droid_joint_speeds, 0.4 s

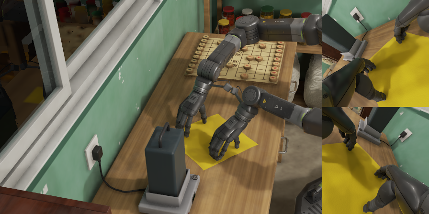R joints 80 61 -77 91 70 -47 15, 601 -321 15, 3 1 -100, 95 31 3, 90, tips 16 -10 123, 21 95 126, 4 95 125, -12 96 121, -27 96 106. L joints 88 -8 -89 68 40 -78 78, 577 -153 16, 1 0 -100, -100 5 -1, 81, tips 15 1 125, 21 -94 126, 4 -96 125, -13 -95 122, -27 -93 108. Torso joints 168. Camera 1343 968 1153, -35 -74 -57, -88 47 -7

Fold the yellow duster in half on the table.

[0.01, 0.00, 0.00, 0.01, 0.00, -0.01, 0.00, 0.13, -0.004, 0.020, 0.003, 0.000, 0.000, 0.000, 0.000, 0.000, 0.000, 0.000, 0.000, 0.000, 0.000, 0.000, 0.000, 0.01, 0.00, 0.01, 0.00, 0.01, -0.01, 0.00, 0.14, 0.000, 0.000, 0.000, 0.000, 0.000, 0.000, 0.000, 0.004, 0.000, 0.000, 0.000, 0.000, 0.000, 0.000, 0.000, 0.000]
